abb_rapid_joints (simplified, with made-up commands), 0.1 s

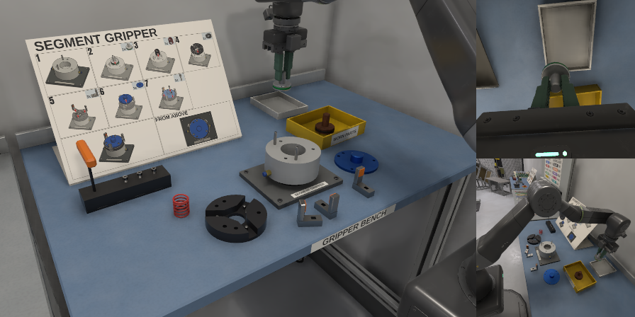R joints 1 57 40 0 82 -1, 747 -82 119, 0 0 -100, -1 -100 0, 17. Torso joints 438. Base. Camera -38 579 459, 72 -48 -51, -55 -84 1
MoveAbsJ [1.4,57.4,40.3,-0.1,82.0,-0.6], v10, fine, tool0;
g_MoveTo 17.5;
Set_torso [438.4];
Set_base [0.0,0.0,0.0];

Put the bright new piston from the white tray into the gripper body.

MoveAbsJ [-1.2,50.5,51.0,0.0,78.5,2.0], v500, fine, tool0;
g_MoveTo 1.5;
Set_base [-0.1,0.0,0.0];
